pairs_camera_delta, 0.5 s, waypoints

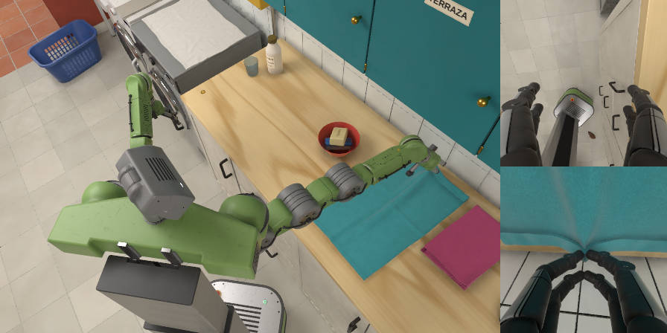R 711 -11 1507, 65 19 74, -51 -60 61, 1, tips 18 -6 148, 18 11 148, -18 6 147, -18 -5 147. L -378 -167 1662, 14 55 83, 89 -44 14, 126, tips 18 74 147, 18 -74 147, -18 -74 147, -18 74 147. Camera 1395, -14 -55 -83

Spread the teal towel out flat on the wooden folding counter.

R: position x=+0 y=+0 z=+0 grip=+40 thumb thumb_x=+0 thumb_y=-22 thumb_z=-1 index index_x=+0 index_y=+17 index_z=-1 middle middle_x=+0 middle_y=+22 middle_z=+0 ring ring_x=+0 ring_y=-23 ring_z=+0 | L: position x=+0 y=+0 z=+0 rotation rx=+0.0 ry=+0.1 rz=+0.0
